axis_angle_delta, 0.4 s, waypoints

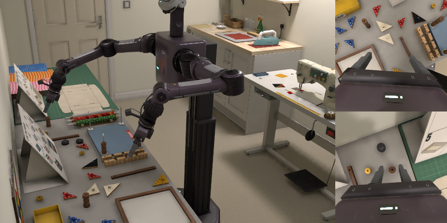R 707 -412 116, 43 -11 -89, -24 -97 0, 43. L 414 378 214, 37 -21 -91, -50 -87 0, 110. Base. Camera 818 1696 997, -36 -84 -41, -92 39 1

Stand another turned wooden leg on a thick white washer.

right position: 0.4 -0.6 -1.6; rotation: -0.42 -0.49 -0.76 0.8
left position: 0.0 0.0 0.0; rotation: -0.95 -0.29 -0.10 0.1
base: 0.0 0.0 0.0
